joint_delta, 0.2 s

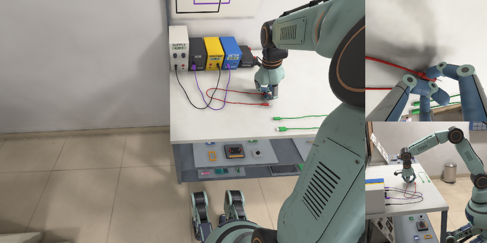R joints 12 15 91 -16 65 105, 470 -166 5, -10 -28 -96, -32 -90 29, 16, tips 0 27 100, 10 3 130, -10 3 130. Torso joints 79. Base. Camera 74 205 451, 55 -4 -84, -7 -100 0

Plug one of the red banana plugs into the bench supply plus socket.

R501494489502516494485t500500500i485501490m515499490 B500500500
